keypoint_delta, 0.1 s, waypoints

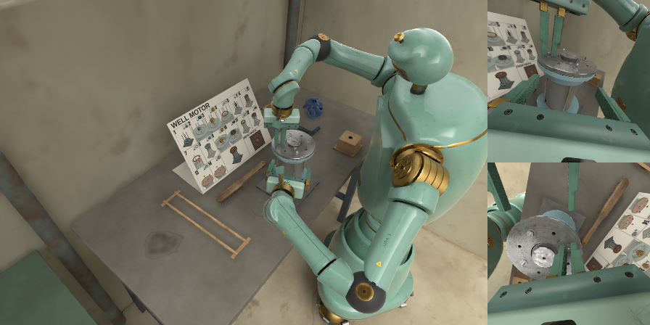R 113 716 825, 0 100 0, -100 0 4, 9. L 146 753 737, 27 14 95, 96 0 -27, 108. Base. Camera 952, -1 70 71, 100 1 0

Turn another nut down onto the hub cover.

R501501501490499486510499514 L500499500499502500500501501 B500500500
